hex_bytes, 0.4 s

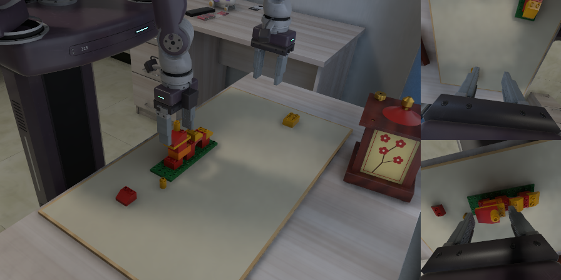R -52 480 728, 1 100 1, 57 -1 82, 72. L 169 409 895, 0 100 0, -82 0 57, 49. Base. Camera 583, 3 57 82, 100 -5 0

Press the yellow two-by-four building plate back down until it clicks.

80780A87F82D80B8003C68008008008008008007AA800800800
